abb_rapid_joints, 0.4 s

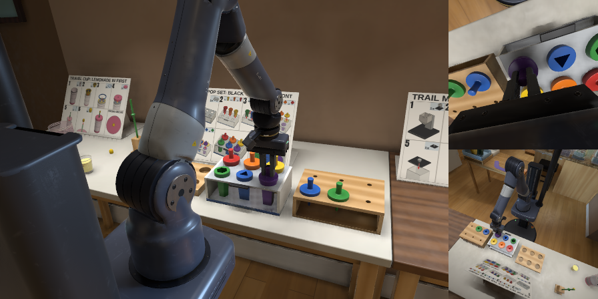R joints 13 35 103 2 37 -14, 457 -83 125, 9 0 -100, 0 100 0, 15. Torso joints 547. Base. Camera -326 -326 596, 81 39 -43, 41 -91 -6
MoveAbsJ [12.6,34.9,103.0,2.1,37.3,-14.3], vmax, fine, tool0;
g_MoveTo 14.9;
Set_torso [546.8];
Set_base [0.0,0.0,0.0];

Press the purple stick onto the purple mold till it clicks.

MoveAbsJ [12.3,37.1,100.6,0.6,41.0,-12.9], vmax, fine, tool0;
g_MoveTo 6.9;
